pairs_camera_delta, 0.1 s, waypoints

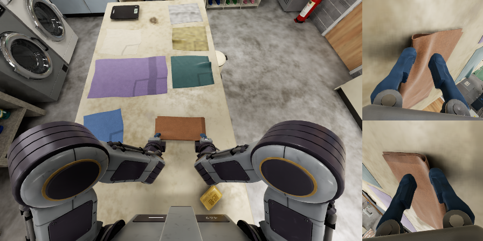R 103 89 577, 0 -29 96, -1 96 29, 18. L -110 86 577, 0 -29 96, 1 -96 -29, 18. Base. Head 0 69. Camera 1422, 0 -36 -93

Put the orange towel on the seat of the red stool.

R: position x=+0 y=+2 z=-22 rotation rx=-4.7 ry=+0.0 rz=-0.1 grip=+3 | L: position x=+0 y=+2 z=-22 rotation rx=-4.8 ry=+0.0 rz=+0.0 grip=+4 | base forward=+0 left=+0 turn_left=+0.0 | head pan=+1.0 tilt=+0.0
